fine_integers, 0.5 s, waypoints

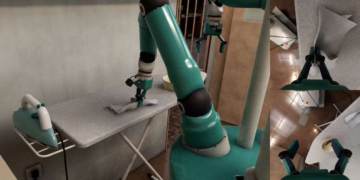R 435 57 1140, 0 0 -100, 0 100 0, 96. L 340 377 914, 0 15 -99, 70 71 10, 2. Camera -657 382 1386, 93 1 -38, 2 -100 2
43456,5719,113957,12,-31404,-6,9599,34003,37652,91369,-11610,-28484,-2078,226

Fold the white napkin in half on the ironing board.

43490,5721,113945,11,-31410,-2,9600,33702,37253,89477,-11037,-29401,-108,549
